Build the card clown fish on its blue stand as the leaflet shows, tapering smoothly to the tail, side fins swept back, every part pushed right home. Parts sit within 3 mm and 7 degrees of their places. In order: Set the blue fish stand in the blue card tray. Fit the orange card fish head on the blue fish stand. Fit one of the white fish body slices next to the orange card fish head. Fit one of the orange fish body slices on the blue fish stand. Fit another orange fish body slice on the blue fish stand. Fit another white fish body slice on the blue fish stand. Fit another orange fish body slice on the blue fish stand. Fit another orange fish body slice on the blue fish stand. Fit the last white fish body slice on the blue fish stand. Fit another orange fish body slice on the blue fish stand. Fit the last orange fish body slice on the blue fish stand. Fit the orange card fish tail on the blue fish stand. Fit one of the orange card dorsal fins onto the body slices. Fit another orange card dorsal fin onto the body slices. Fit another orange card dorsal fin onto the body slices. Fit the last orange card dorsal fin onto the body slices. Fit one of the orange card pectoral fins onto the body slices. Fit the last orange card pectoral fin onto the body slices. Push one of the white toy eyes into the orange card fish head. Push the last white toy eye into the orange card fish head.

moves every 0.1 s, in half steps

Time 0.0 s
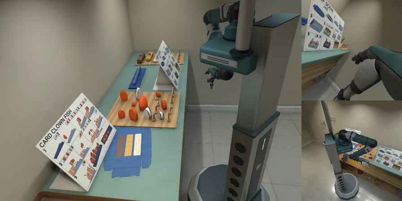C531 R584669581490588546492453588096t515488623i521606624m504606625e586573594

hold
B499500497
B497500489
B493500478
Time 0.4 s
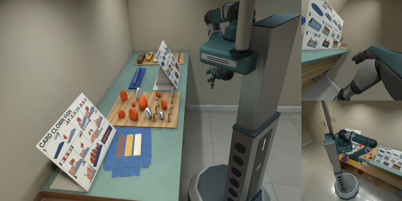C531 R586669581491588547494453588096t515488623i521606624m504606625e588573594

B490500466
R503500499 B487501456
B484501447
B482501440
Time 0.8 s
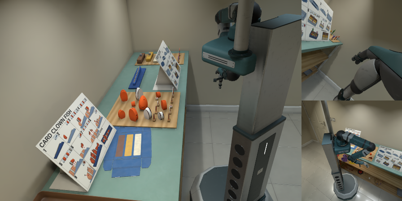C531 R601669578498588547506453588096t515488623i521606624m504606625e603573591

B480501433
B478501427
B477502424
B477502421
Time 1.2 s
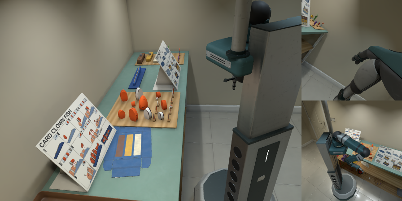C531 R624669570508588547526453584096t515488623i521606624m504606625e628573582

B476502422
B476502423
B477502426
B479502430
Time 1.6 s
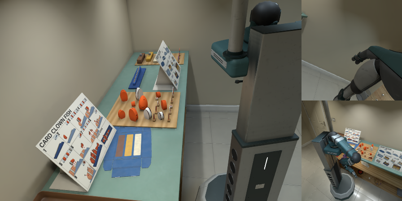C531 R645669555519588544544453576096t515488623i521606624m504606625e652573567

B481501435
B483501442
B485501450
B488501460
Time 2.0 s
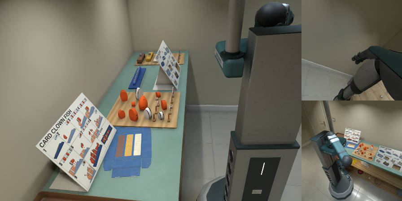C531 R658669542526588540557453568096t515488623i521606624m504606625e668573551

B491501470
B494501480
hold
B503500499
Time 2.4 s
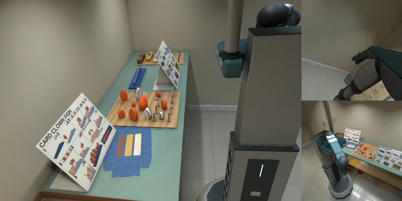C531 R662669538528588539560453565096t515488623i521606624m504606625e673573545

R499500502 B511500500
B520500499
B528500499
B535500498
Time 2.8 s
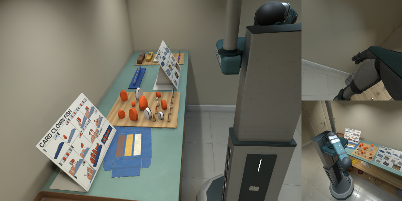C531 R662669548528588539559453565096t515488623i521606624m504606625e673573553

B542500498
B549500498
B555500498
B560500499
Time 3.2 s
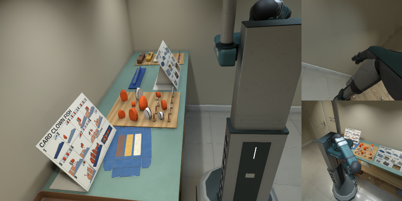C531 R665669570528588539559453565096t515488623i521606624m504606625e676573574

B564500500
B568500500
B570500500
B571500500
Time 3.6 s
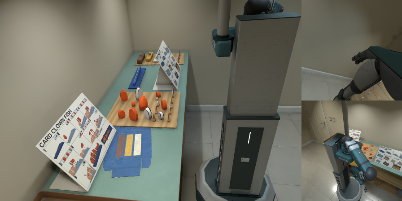C531 R669669599528588539559453565096t515488623i521606624m504606625e680573602

B570500501
B569500501
B567500501
B565500500
